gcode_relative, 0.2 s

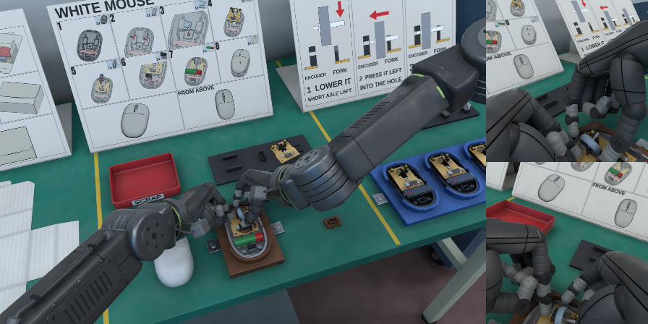R 476 72 40, 4 47 -88, 98 -19 -6, 22, tips 12 15 104, 13 61 105, 6 37 62, -9 35 55, -19 34 49. L 483 93 34, -19 -56 -81, -85 50 -15, 0, tips 18 -37 68, 15 -40 104, 6 -36 63, -8 -34 55, -19 -33 50. Camera 123 236 596, 60 -30 -74, -47 -88 -3

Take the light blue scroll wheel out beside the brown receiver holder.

T1 G91 G1 X-1.1 Y-2.6 Z-0.2 A0.5 B2.6 C-0.2 S24.0
T1 M100 (thumb) 0.5 -0.2 0.9
T1 M100 (ring) 0.0 -1.0 1.0
T1 M100 (little) 0.9 -1.0 1.5
T2 G91 G1 X0.0 Y0.0 Z0.0 A0.0 B0.0 C0.0 S0.3
